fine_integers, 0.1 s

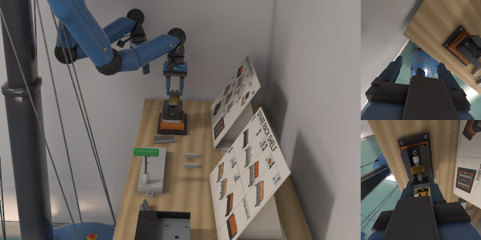R 449 140 1017, 0 -1 -100, 100 0 0, 42. L 295 334 1051, 11 6 -99, 47 -88 0, 94. Base. Camera 499 -1695 1700, -1 92 -40, 100 3 4
44855,13954,101697,22201,22143,-55,4176,29479,33396,105074,-30104,-7522,-1934,9396,0,0,0

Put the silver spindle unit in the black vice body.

44324,15870,100767,22218,22174,-1,3180,29443,33362,105091,-30109,-7522,-1942,9396,-1,-10,-2
